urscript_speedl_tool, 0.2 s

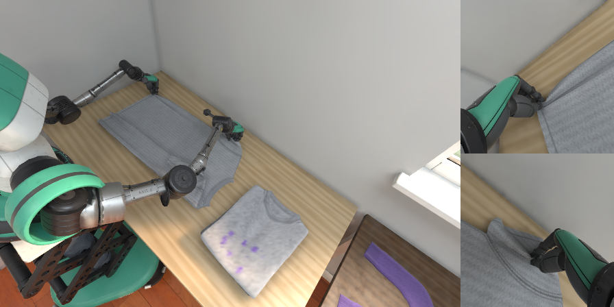R 97 869 760, 1 100 0, 64 -1 77, 0, tips 15 38 125, 22 49 125, 6 50 126, -12 47 122, -28 49 109. L -334 870 1049, 1 100 0, -64 0 -77, 0, tips 14 -45 124, 23 -57 127, 4 -44 124, -12 -46 122, -28 -49 110. Base. Camera 887, 9 79 60, 99 -11 0

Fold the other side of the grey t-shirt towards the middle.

speedl(in_tool([-0.001, -0.005, -0.052, -0.09, 0.02, 0.00]), a=5) # right
rq_move(255) # right
set_thumb([0.000, 0.000, 0.000]) # right
set_index([0.000, 0.000, 0.000]) # right
set_middle([0.000, 0.000, 0.000]) # right
set_ring([0.000, 0.000, 0.000]) # right
set_little([0.000, 0.000, 0.000]) # right
speedl(in_tool([0.002, 0.001, -0.034, 0.09, 0.00, 0.00]), a=5) # left
rq_move(255) # left
set_thumb([0.000, 0.000, 0.000]) # left
set_index([0.000, 0.000, 0.000]) # left
set_middle([0.000, 0.000, 0.000]) # left
set_ring([0.000, 0.000, 0.000]) # left
set_little([0.000, 0.000, 0.000]) # left
set_base([0.000, 0.000, 0.00])
